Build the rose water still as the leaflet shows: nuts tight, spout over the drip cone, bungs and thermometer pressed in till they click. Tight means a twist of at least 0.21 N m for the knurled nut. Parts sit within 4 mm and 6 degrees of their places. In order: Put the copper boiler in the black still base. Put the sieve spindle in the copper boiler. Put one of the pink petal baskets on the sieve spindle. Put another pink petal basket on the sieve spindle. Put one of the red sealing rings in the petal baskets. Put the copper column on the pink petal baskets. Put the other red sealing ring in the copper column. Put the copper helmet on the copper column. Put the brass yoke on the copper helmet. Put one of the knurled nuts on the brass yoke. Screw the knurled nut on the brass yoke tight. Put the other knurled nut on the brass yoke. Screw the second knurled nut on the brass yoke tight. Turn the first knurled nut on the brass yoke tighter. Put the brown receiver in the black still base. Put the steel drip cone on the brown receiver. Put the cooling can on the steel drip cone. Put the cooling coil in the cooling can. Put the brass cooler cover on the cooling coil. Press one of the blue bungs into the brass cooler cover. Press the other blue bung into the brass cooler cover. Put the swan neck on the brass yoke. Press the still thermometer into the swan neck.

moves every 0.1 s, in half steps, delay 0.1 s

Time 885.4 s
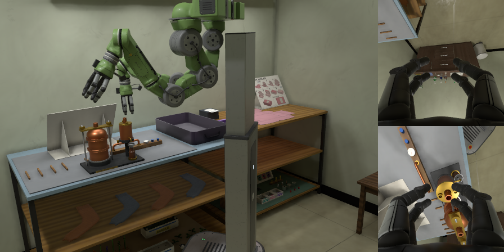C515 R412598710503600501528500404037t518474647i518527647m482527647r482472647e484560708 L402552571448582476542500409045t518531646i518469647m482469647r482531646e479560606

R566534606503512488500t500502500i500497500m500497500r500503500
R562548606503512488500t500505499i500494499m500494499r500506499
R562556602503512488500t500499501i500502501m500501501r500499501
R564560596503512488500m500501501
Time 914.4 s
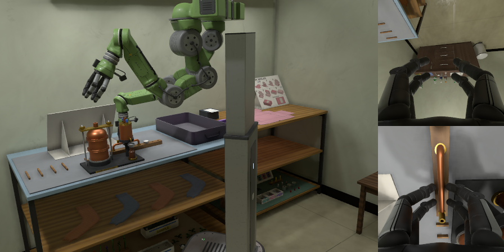C515 R399650730500600500556500417016t518484647i518517647m482518646r482483647e472564717 L403552571448582476542500409045t518531646i518469647m482469647r482531646e478561606

Rt500505500i500495500m500496500r500505500
Rt500505500i500499500m500496500r500505500
Rt500500499m500496501r500506500
Rt500502499i500497499m500499500r500502499
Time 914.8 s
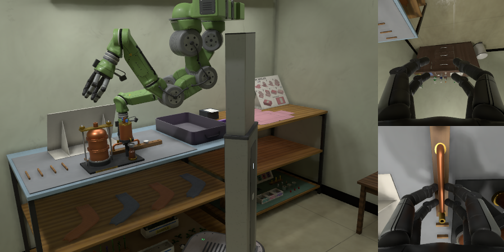C515 R399650730500600500556500417010t518488647i518515647m482515647r482488647e472564717 L402552571448582476542500409045t518531646i518469647m482469647r482531646e478561606

Rt500506497i500489496m500492497r500508496
Rt500511496i500482493m500486493r500514493
Rt500514494i500479491m500482491r500519491
hold
R502498500i500481491
Rr500517492
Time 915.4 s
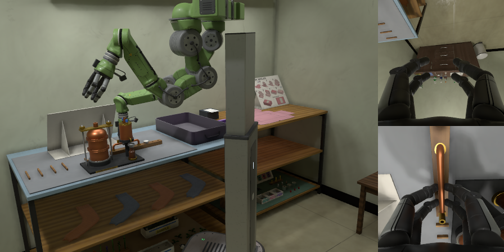C515 R399650730500600500556500417007t518489646i518513647m482513646r482490646e472564717 L402552571448582476542500409045t518531646i518469647m482469647r482531646e478561606

R504498498
hold
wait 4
R504496498
hold
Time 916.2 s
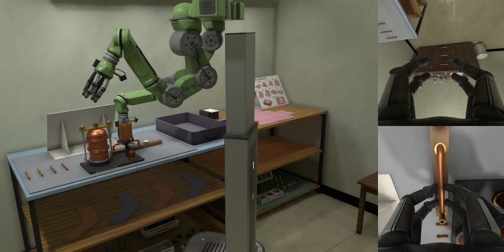C515 R399650730500600500556500417007t518489646i518513647m482513646r482490646e472564717 L402552571448582476542500409045t518531646i518469647m482469647r482531646e478561606

hold
hold
R504476502
R504452502
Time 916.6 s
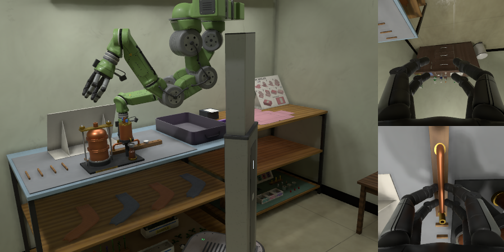C515 R399650729500600500556500417007t518489646i518513647m482513646r482490646e472564717 L402552571448582476542500409045t518531646i518469647m482469647r482531646e478561606

R502416502
R502390498
R502368498
R500362498
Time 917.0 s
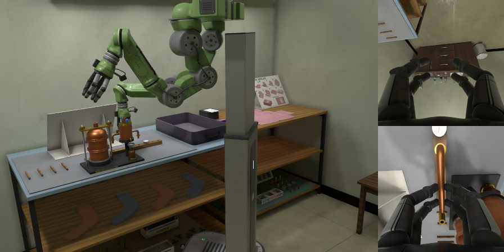C515 R399631729499600500556501417007t518489646i518513647m482513646r482490646e476564717 L403552571448582476542500409045t518531646i518469647m482469647r482531646e478561606

R497364486500500500500
R494374468500500502500
R489394443500500502500
R482410425500500502500
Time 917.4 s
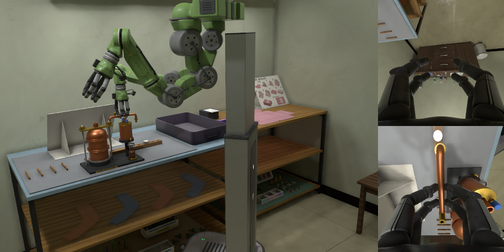C515 R398605725497600500556502417007t518489646i518513647m482513646r482490646e476558715 L402552571448582476542500409045t518531646i518469647m482469647r482531646e478561606

R480424403
R479432391500502496500
R477444386500502494500
R474452396
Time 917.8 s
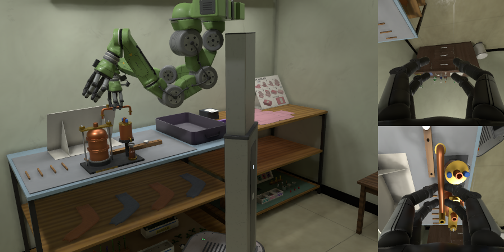C515 R394591705498600501555502417007t518489646i518513647m482513646r482490646e471549707 L403552571448582476542500409045t518531646i518469647m482469647r482531646e478561606

R479472421498500498500
R487492447
R497516476
R502528494
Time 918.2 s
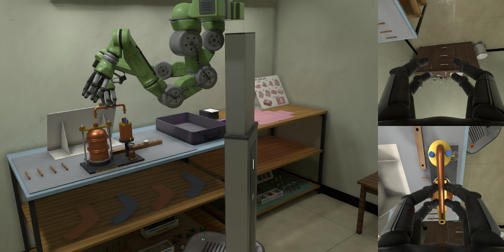C515 R389587689500600501555501417007t518489646i518513647m482513646r482490646e464542699 L402552571448582476542500409045t518531646i518469647m482469647r482531646e478561606

R504522504
R504508502
R504498502500500500500
R504498500
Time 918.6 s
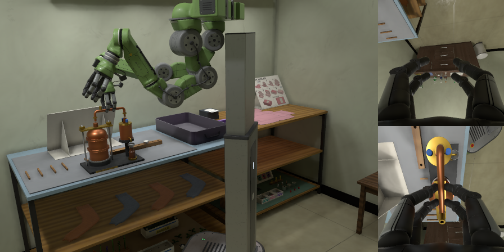C515 R389591689500600500555500417007t518489646i518513647m482513646r482490646e465545699 L402552571448582476542500409045t518531646i518469647m482469647r482531646e478561606

hold
hold
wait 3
R504498502
R504498504
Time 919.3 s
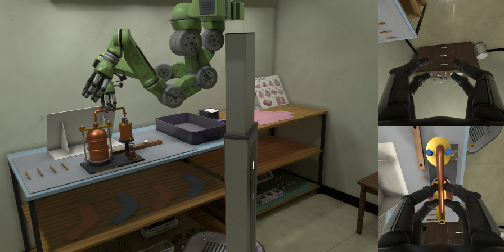C515 R389591689500600500555500417007t518489646i518513647m482513646r482490646e464545699 L402552571448582476542500409045t518531646i518469647m482469647r482531646e478561606

hold
hold
hold
R500500502502500500500
R496502504504500498500
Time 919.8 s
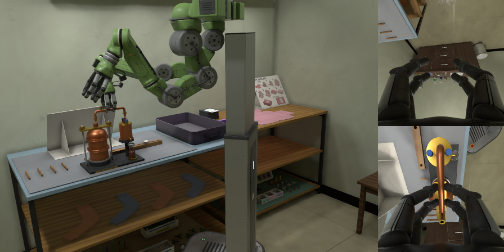C515 R389591689500600501555500417007t518489646i518513647m482513646r482490646e465545699 L402552571448582476542500409045t518531646i518469647m482469647r482531646e478561606

R496502502
hold
hold
hold
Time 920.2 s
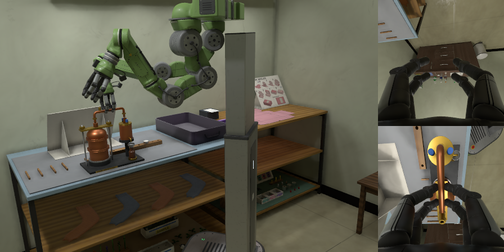C515 R388591690501600502555501417007t518489646i518513647m482513646r482490646e463543698 L402552571448582476542500409045t518531646i518469647m482469647r482531646e478561606

hold
hold
R504498502
hold
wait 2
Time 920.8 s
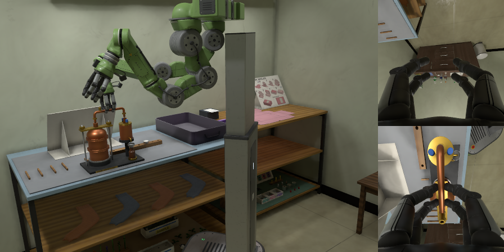C515 R388591690501600502555501417007t518489646i518513647m482513646r482490646e463544698 L402552571448582476542500409045t518531646i518469647m482469647r482531646e478561606

R506498502500502500500
R506500502
R504504502
R504506500
R502506500
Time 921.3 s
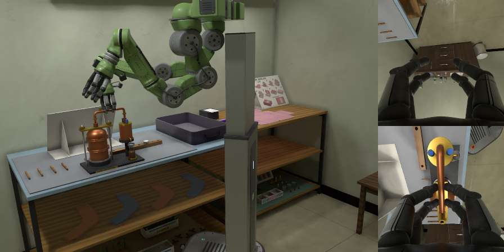C515 R389592690501600502554501416007t518489646i518513647m482513646r482490646e463544698 L402552571448582476542500409045t518531646i518469647m482469647r482531646e478561606

R502504500
R502500502
hold
hold
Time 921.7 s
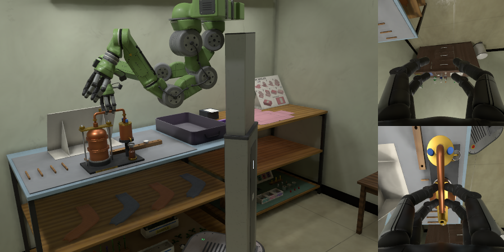C515 R388593690501600502554501416007t518489646i518513647m482513646r482490646e463545698 L402552571448582476542500409045t518531646i518469647m482469647r482531646e478561606

hold
R506500500
R506502500500498500500
R506504500
R504504502
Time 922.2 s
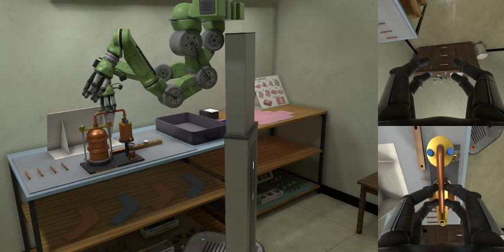C515 R389594690501600502555501417007t518489646i518513647m482513646r482490646e464545698 L402552571448582476542500409045t518531646i518469647m482469647r482531646e478561606

R504506502
R504506502
R502506502
R502506502
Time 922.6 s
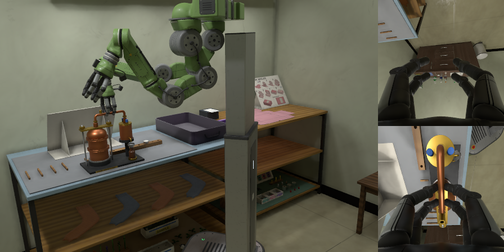C515 R389596690501600502555501417007t518489646i518513647m482513646r482490646e464546698 L402552571448582476542500409045t518531646i518469647m482469647r482531646e478561606

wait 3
Rt500507497i500489496m500491496r500510496
Rt500501500i500499500m500499500r500501500
Rt500499500i500501500m500501500r500499500
R504498502t500498500i500501500m500501500r500498500
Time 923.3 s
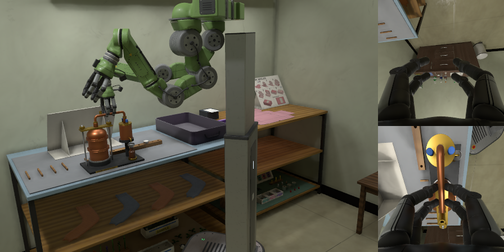C515 R389596690501600502555501417009t518488647i518514647m482514646r482489647e464546699 L402552571448582476542500409045t518531646i518469647m482469647r482531646e478561606

Rt500498499i500501499m500501499r500498499
R504496500t500498499i500502499m500502499r500498499
R504478502t500492500i500508499m500508500r500492500
R506456504t500487501i500512500m500513501r500486501
R508434508500502500500m500511501
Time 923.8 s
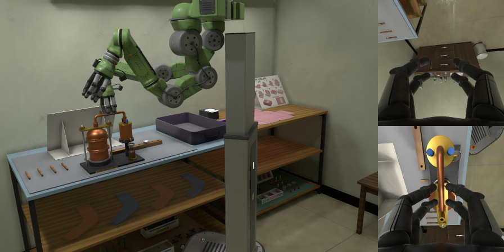C515 R389594690501600502555501417020t518482646i518519646m482519646r482483646e464546698 L402552571448582476542500409045t518531646i518469647m482469647r482531646e478561606

R511428513500506500500t500493500m500506500r500492500
R518440529500514500500m500502500
R531464548500526500500
R550494575500540500500
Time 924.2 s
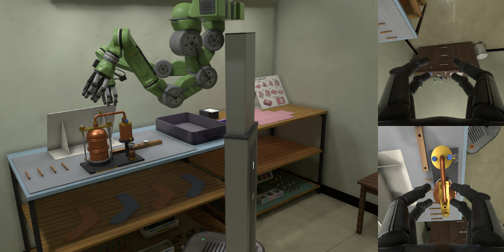C515 R391581694501600502549502413038t518473647i518527647m482527646r482473647e464540700 L402552571448582476542500409045t518531646i518469647m482469647r482531646e478561606

R564514596500552500500
R572536606500558500500
R572550606500560500500
R568568600500560500500
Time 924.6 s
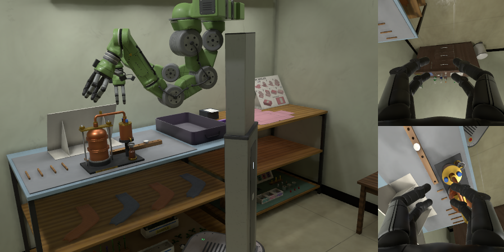C515 R403585713500600502515502401038t518473647i518527647m482527646r482473647e475547708 L403552571448582476542500409045t518531646i518469647m482469647r482531646e478561606

R563580592500560500500
R563588592500560500500
R563586592500560500500
R561586588500558500500
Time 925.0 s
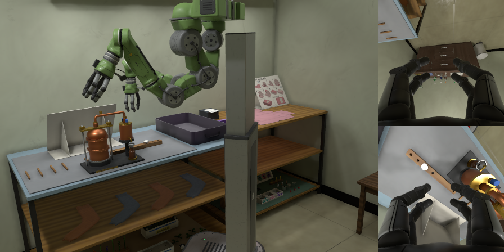C515 R416601732500600501472501404038t518473647i518527647m482527646r482473647e486562716 L402552571448582476542500409045t518531646i518469647m482469647r482531646e478561606

R557588580500556500500
R546602563500546500500
R533614544500534500500
R521622521500520500500
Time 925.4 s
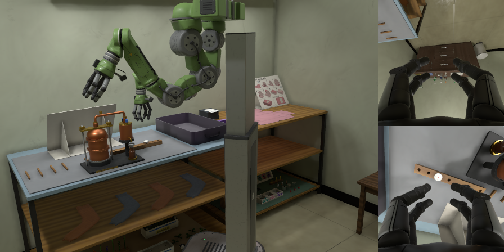C515 R426622748500600500440500420038t518473647i518527647m482527646r482473647e495575720 L403552571448582476542500409045t518531646i518469647m482469647r482531646e478561606

R510618507
R502596500
R500566500
R500532500
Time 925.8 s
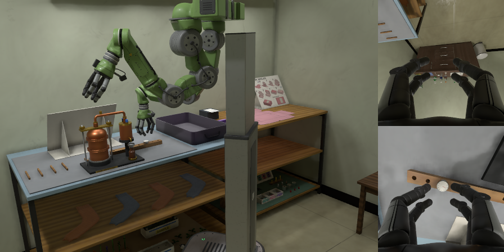C515 R428644750501600500435501424038t518473647i518527647m482527646r482473647e499581721 L402552571448582476542500409045t518531646i518469647m482469647r482531646e478561606

hold
R500498498
hold
hold
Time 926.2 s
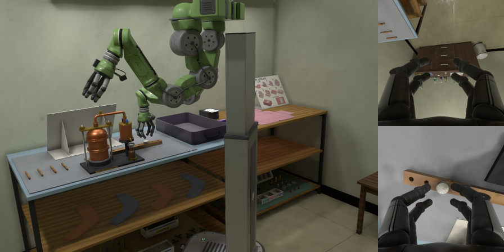C515 R427646749500600500435500424038t518473647i518527647m482527646r482473647e499581720 L403552571448582476542500409045t518531646i518469647m482469647r482531646e478561606

hold
hold
hold
R500498500
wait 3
R498518496
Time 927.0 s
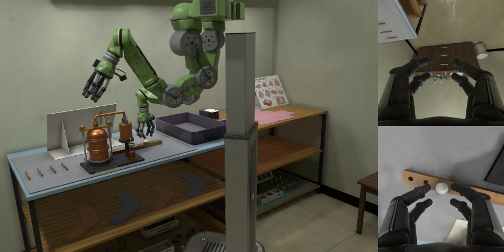C515 R427646749500600500435500424038t518473647i518527647m482527646r482473647e499581720 L403552571448582476542500409045t518531646i518469647m482469647r482531646e478561606

R496536494
R498544496
R502538498
R504522500
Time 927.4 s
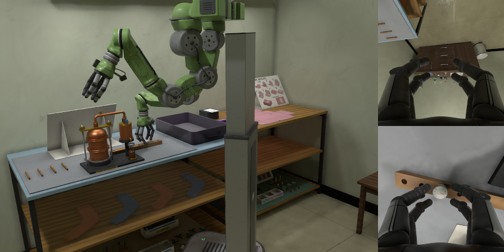C515 R426653748501600500435501424038t518473647i518527647m482527646r482473647e498582720 L402552571448582476542500409045t518531646i518469647m482469647r482531646e478561606

R504508500
hold
hold
hold
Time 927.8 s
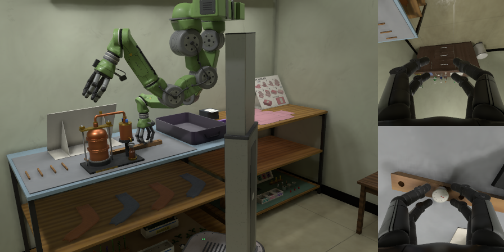C515 R427655748500600500435500424038t518473647i518527647m482527646r482473647e498582720 L403552571448582476542500409045t518531646i518469647m482469647r482531646e478561606

hold
R502498500t500505500i500495500m500496500r500505500
hold
Rt500505500i500495500m500496500r500505500
R500498498t500505500i500495500m500496500r500505500
Rt500505500i500495500m500496500r500505500
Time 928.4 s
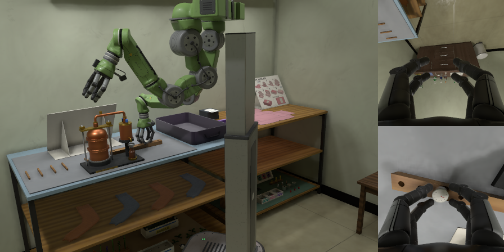C515 R427655748500600500435500424029t518478647i518523647m482524646r482477647e498582720 L402552571448582476542500409045t518531646i518469647m482469647r482531646e478561606

R502498500t500505500i500495500m500496500r500505500
Rt500505500i500495500m500496500r500505500
Rt500505500i500495500m500496500r500505500
Rt500501500i500495500m500496500r500505500
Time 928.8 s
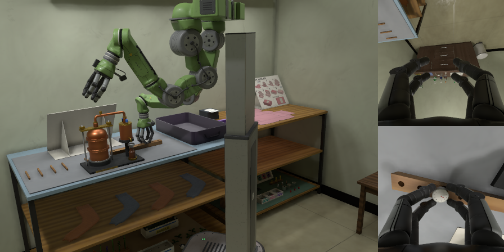C515 R427655748500600500435500424018t518483647i518517647m482519646r482483647e498582720 L403552571448582476542500409045t518531646i518469647m482469647r482531646e478561606

Rt500499500i500495500m500496500r500502500
Ri500499500m500496501r500500499
Rm500496500
R500500498i500501499m500495500
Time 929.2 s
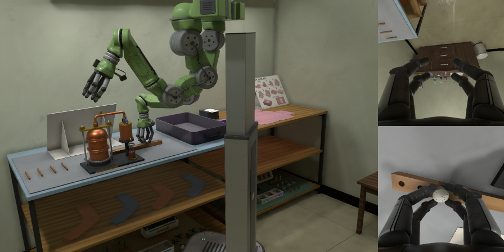C515 R427655748500600500435500424015t518483647i518514647m482515647r482484647e498582720 L403552571448582476542500409045t518531646i518469647m482469647r482531646e478561606

Rt500503499i500495498m500497499r500504499
R500498500t500508497i500489496m500492497r500511497
Rt500512496i500483494m500487494r500517494
R502498500t500513495i500483493m500485493r500518493
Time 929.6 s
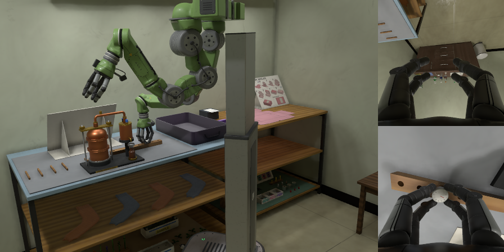C515 R426655748500600500435500424013t518484647i518513646m482513647r482485646e498582720 L403552571448582476542500409045t518531646i518469647m482469647r482531646e478561606

Ri500483493r500514494
Rm500491496r500510496
Rm500490495r500511495
R502498500
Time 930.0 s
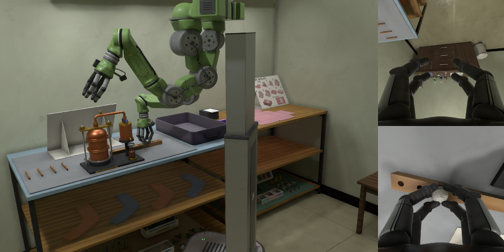C515 R426655748500600500435500424009t519486646i518512646m482508644r482491645e498582720 L402552571448582476542500409045t518531646i518469647m482469647r482531646e478561606

R502484500
R502462500
R504430500
R504400498
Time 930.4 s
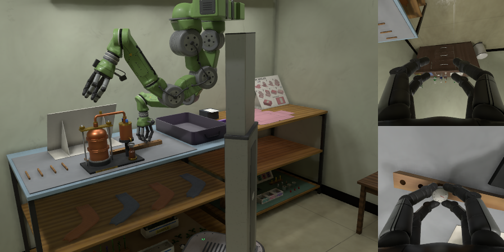C515 R426652748500600500435500424009t520486646i518512646m482508644r482490645e498582720 L402552571448582476542500409045t518531646i518469647m482469647r482531646e478561606

R502380494
R499372490
R489372477
R476376465
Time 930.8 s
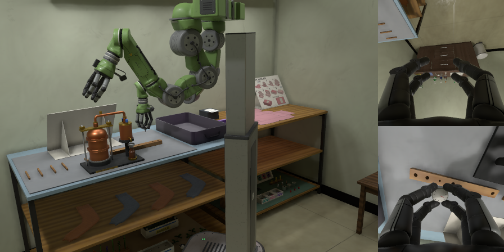C515 R427629747499600501435500424009t520486646i518512646m482508644r482490645e498579720 L403552571448582476542500409045t518531646i518469647m482469647r482531646e478561606

R461390446500502498500
R446406433
R437416420
R435416414
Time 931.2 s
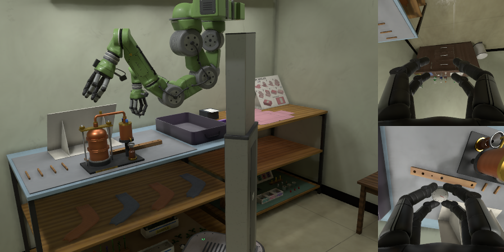C515 R419607737499600501435501424009t520487646i518512646m482507644r482490645e490570718 L403552571448582476542500409045t518531646i518469647m482469647r482531646e478561606

R435416410
R437416410
R439422412498502502500
R441430412
